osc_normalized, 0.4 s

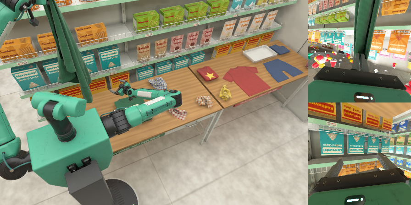R 608 -414 1180, 89 36 -26, -42 89 -20, 110. L 533 -135 1954, 78 -53 -34, 56 83 0, 5. Base. Camera -511 -100 2359, 54 -33 -77, -48 -87 4

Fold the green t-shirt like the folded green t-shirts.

[-0.016, 0.160, -0.037, 0.249, -0.165, -0.121, -1.00, -0.001, 0.000, 0.000, 0.000, 0.000, 0.000, 0.94, 0.000, 0.000, 0.000]
